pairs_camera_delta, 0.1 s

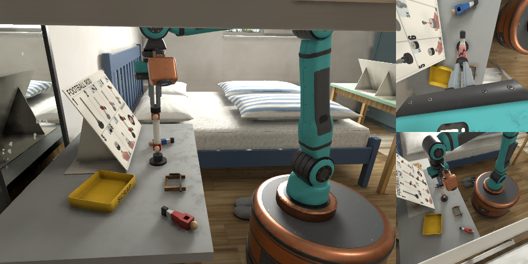R -134 -95 785, -3 93 36, 95 -9 30, 8. Camera 414, 2 -93 -37

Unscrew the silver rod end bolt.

position x=+2 y=+1 z=+0 rotation rx=+1.0 ry=-31.2 rz=-13.0 grip=-8
